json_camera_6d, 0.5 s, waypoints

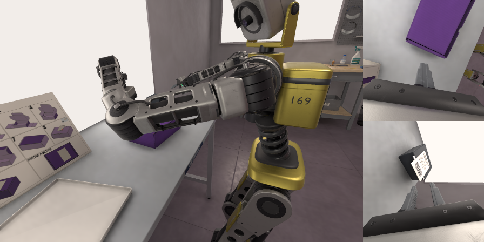R -51 -223 1290, -68 23 70, -39 -92 -8, 33. L -221 -26 748, 15 80 58, 95 5 -31, 0. Base. Camera 438, -3 -92 -40
{"right": {"position": [-0.051, -0.223, 1.290], "rotation": [-0.620, 0.330, -0.712, -0.390, -0.917, -0.084], "gripper": 0.033}, "left": {"position": [-0.221, -0.026, 0.748], "rotation": [0.277, -0.596, 0.753, 0.949, 0.048, -0.311], "gripper": 0.000}, "base": [0.000, 0.000, 0.000]}

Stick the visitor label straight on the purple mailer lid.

{"right": {"position": [-0.080, -0.187, 1.307], "rotation": [-0.545, 0.354, -0.760, -0.191, -0.935, -0.299], "gripper": 0.026}, "left": {"position": [-0.221, -0.026, 0.748], "rotation": [0.277, -0.596, 0.753, 0.949, 0.048, -0.311], "gripper": 0.000}, "base": [0.000, 0.000, 0.000]}
